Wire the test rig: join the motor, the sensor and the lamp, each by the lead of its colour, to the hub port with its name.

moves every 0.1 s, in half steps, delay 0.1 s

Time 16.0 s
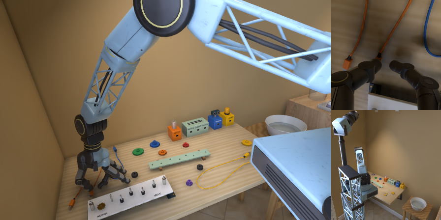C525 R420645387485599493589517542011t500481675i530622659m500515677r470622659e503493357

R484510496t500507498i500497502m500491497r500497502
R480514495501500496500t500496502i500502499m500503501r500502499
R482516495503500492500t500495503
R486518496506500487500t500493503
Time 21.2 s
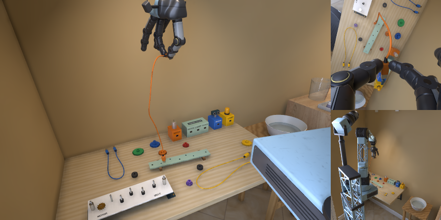C525 R505526420487598512433483572009t500483675i530595676m500515677r470595676e596423341

R646500569504458501500
R642500569504460501500
R634500564502460500500
R629500561502460500500
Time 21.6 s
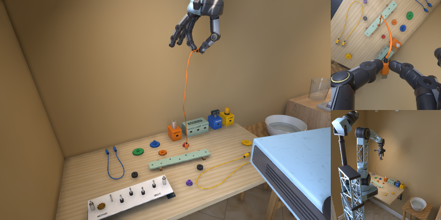C525 R533526434482598510415480549009t500483675i530595676m500515677r470595676e608421338

R617500557502460500500
R608500552502460500500
R594500546502462500500
R583500542502462500500
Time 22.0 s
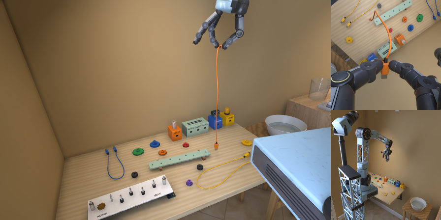C525 R556526445478598505405478524009t500483675i530595676m500515677r470595676e611421338

R572500537500462500500
R561500529500464500500
R543500522500472500500
R523500511500484500500
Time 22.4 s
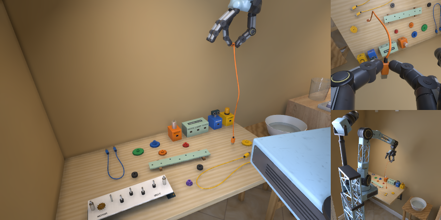C525 R570526452477597500403477499009t500483675i530595676m500515677r470595676e609422343

hold
hold
hold
hold
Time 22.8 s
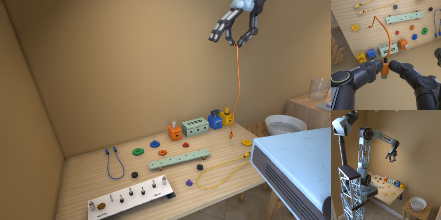C525 R572526452477597499403477495009t500483675i530595676m500515677r470595676e608422345

hold
hold
hold
hold
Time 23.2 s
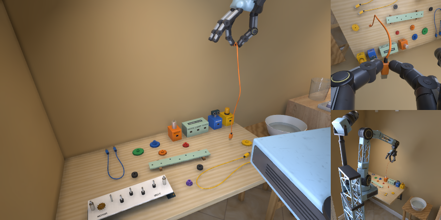C525 R572526452477597499403477495009t500483675i530595676m500515677r470595676e608422345

hold
hold
hold
hold
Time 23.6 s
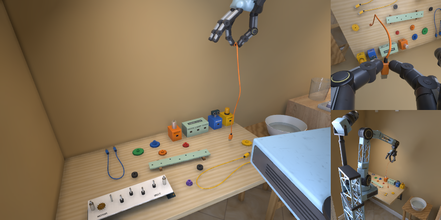C525 R571526452477597499403477495009t500483675i530595676m500515677r470595676e608422345

Rm500465481
hold
hold
hold
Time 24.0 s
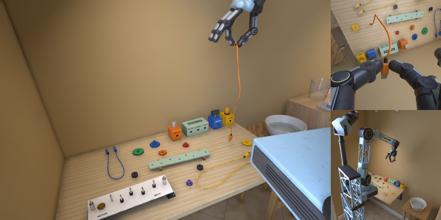C525 R571526452477597499403477495009t500483675i530595676m500515677r470595676e608422345

hold
hold
hold
hold
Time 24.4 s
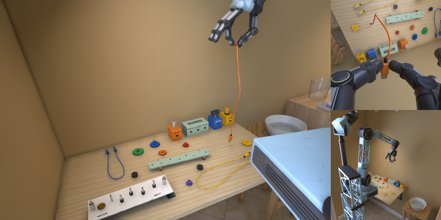C525 R571526452477597499403477495009t500483675i530595676m500515677r470595676e608422345

hold
hold
hold
hold
hold
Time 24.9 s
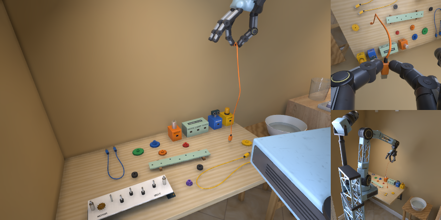C525 R571526452477597499403477495009t500483675i530595676m500515677r470595676e608422345

hold
hold
hold
hold
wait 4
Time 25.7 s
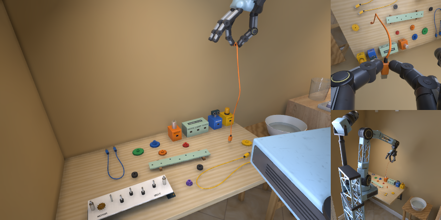C525 R571526452477597499403477495009t500483675i530595676m500515677r470595676e608422345

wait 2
R504514513500494500500
R508528525500488500500e469506532
R511540534500484500500
R509538534500484502500
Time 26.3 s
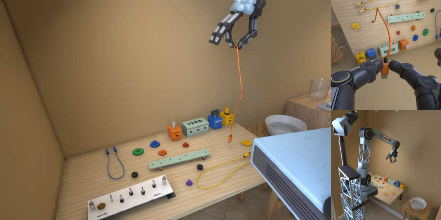C525 R573529456477597497403477490009t500483675i530595676m500515677r470595676e605423348

R514536532500484502500
R512538530502484500500
R504550517502484500500
R491560495502484500500
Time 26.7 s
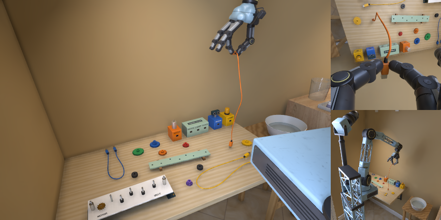C525 R575537462476597495405476479009t500483675i530595676m500515677r470595676e598425358

R477578464500484500500
R462592438500486500500
R455602423500486502500
R451604420500486502500e478504501
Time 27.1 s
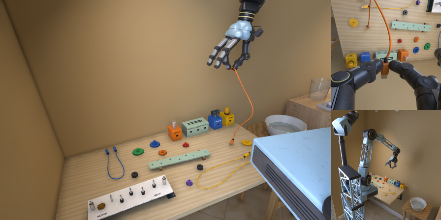C525 R569554454477597492408475469009t500483675i530595676m500515677r470595676e595426361

R447608430500486500500
R442608441500486500500
R438608457500488500500
R436606471500492502500
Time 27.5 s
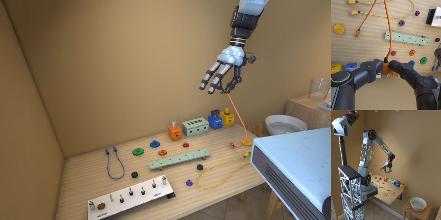C525 R558575440477597489412475460009t500483675i530595676m500515677r470595676e589428363

R429606486500494502500
R428602496502494502500e428546566
R428598510t500525488m500466482e428552566
R429594516502498500500e432558567
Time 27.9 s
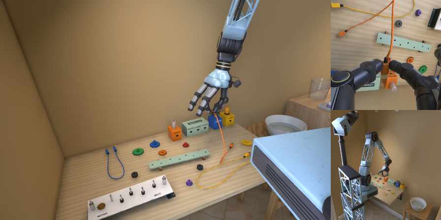C525 R545596437478597488414475456009t500483675i530595676m500515677r470595676e576435376

R428592522500498500500e438562568
R426590524e440564566
R424590523502498502500e442568564
R426590522e445570559
